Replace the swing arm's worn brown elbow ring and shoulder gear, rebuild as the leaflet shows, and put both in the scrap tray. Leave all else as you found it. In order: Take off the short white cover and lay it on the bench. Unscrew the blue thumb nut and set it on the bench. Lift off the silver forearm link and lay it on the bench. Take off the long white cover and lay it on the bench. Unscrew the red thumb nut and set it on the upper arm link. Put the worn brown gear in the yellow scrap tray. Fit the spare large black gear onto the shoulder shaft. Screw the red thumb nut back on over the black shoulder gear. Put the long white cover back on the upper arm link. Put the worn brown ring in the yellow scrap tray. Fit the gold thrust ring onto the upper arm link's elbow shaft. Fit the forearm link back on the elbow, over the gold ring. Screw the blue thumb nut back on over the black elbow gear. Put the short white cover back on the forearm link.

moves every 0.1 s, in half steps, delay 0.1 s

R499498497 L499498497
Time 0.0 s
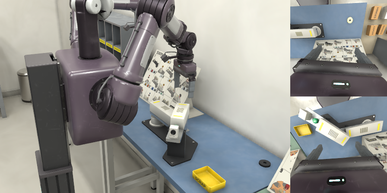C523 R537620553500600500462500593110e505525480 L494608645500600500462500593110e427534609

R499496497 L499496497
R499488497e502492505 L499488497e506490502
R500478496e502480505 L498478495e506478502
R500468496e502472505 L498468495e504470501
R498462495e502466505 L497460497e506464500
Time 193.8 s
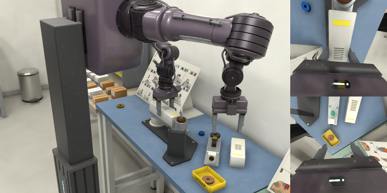C523 R570635497500600500600500496077e558534431 L521661585500600500413500451056e479552631

L498496499
hold
hold
L496496499498500499516
hold
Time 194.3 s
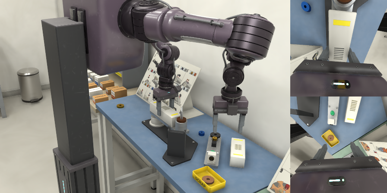C523 R571635497500600500600500496077e558534431 L521661585500600501413500451056e479552631

hold
hold
hold
hold
hold
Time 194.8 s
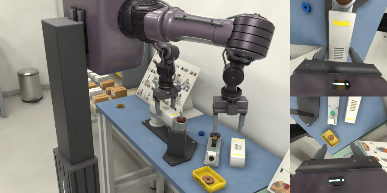C523 R571635497500600500600500496077e558534431 L521661585500600500413500451072e478551631

hold
hold
hold
R488498515500498500480 L498472499
R477498532 L495444502501498498538
R467498554500494500500 L486432520
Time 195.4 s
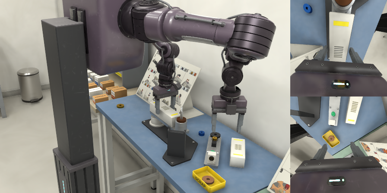C523 R569635499500600500600500496077e559534432 L521656585500600500413500451072e478550632

R457498571500492500500 L475432540500496500500
R451498582500492500500 L461452566499494502500
R449498586500492500500e546496600 L449478586499492502500
R449498586500492500500 L444488592500490500500
R450496584500492500500 L444486594500490500500
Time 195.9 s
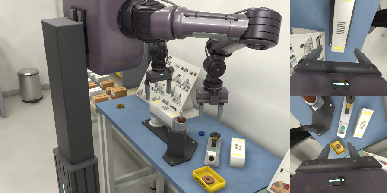C523 R557635522500600500600500504057e573534458 L510644604500600500416500445110e458539643

R448498583500492500500 L442486594500492500500
R450498584503490499500 L444488592500492500500
R451498582502490501500 L444488592502490501500e421482507
R453498581500492500500 L444486592502490501500e427480501
R457498571500494500500 L445486591500490500500
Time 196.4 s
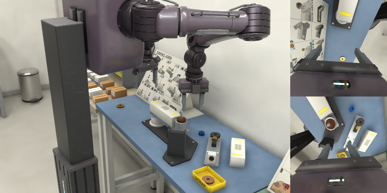C523 R544635544500600500599500512057e576536482 L496641628501600500421501439110e437535647

R463498561502494501500 L445488591500490500500
R475498538 L445488591500492500500
R487498519500498500500 L448486589502492501500
R495500507500498500500 L451484586502490501500
R497500501 L454486579502490501500
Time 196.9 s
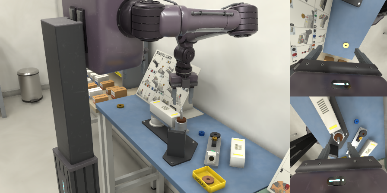C523 R537635557500600499599500516057e574538500 L480637657501600500427501431110e415533644

L464490557
L478492537500496500500
L488494521
L492496510
L497498503
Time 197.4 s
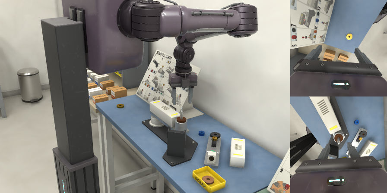C523 R537635557500600500599500516057e573538500 L474636667501600500430500429110e412534643

hold
hold
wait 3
R502500494 L500496494
hold
hold
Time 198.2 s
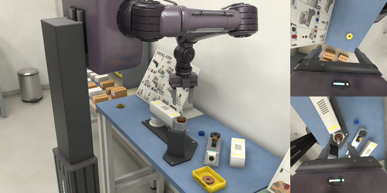C523 R537635557500600500599500516057e574538500 L474635668501600500430500429110e412534643

L500498496
hold
R499502497
R499522497
R500548496e497520509
R499568497
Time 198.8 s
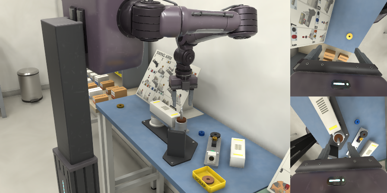C523 R537639556500600499599500516057e573539500 L474635667501600500430500429110e411534643

R499576497
R501562498503500499500
R499540497
R500520496
hold
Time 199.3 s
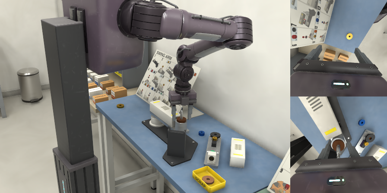C523 R537655556500600500599500516057e572548502 L474636667501600500430500429110e411534643

hold
R499498497500500500460
R499498497500500500460
R499498497500500500460
R501498498500500500460
R501498498500500500460
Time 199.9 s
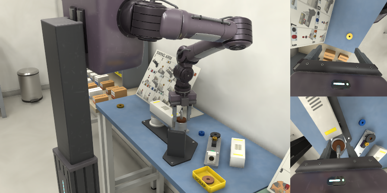C523 R537655556500600500599500516042e571548502 L474635667501600500430500429110e411534643

R501498498500500500490
R501498498500500500490
R501498498502500501490
hold
hold
hold
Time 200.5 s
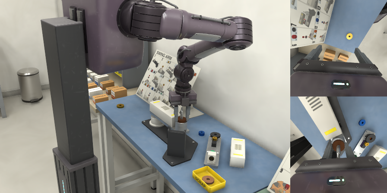C523 R537655557500600500599500516038e572548502 L474635667501600500430500429110e412534643

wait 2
R499480497
R499462497
R499454497
R500452496
R500452496
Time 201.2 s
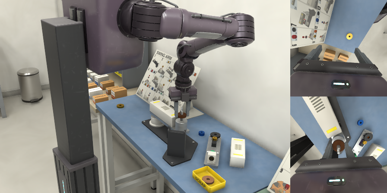C523 R537647557500600501599500516038e573543500 L474635667501600500430500429110e411534643

R500452496
R500452496
R502454490498502499500
R507472464498514499500
R515492437500526500500
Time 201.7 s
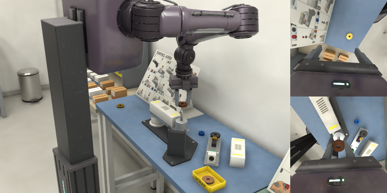C523 R537635556500600500599500516038e574538498 L474636667501600500430500429110e411534643

R522512418502532501500e513500419
R524526411500536500500 Le509496503
R524530411500536500500
R524530413500536500500
R523528415500536500500
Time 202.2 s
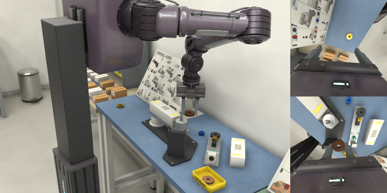C523 R544640532500600500598500481038e576539471 L474635667501600500430500429110e412533643

R521528414500536500500
R522530412500536500500
R524528413500534500500
R524528413500534500500
R524532413501536498500
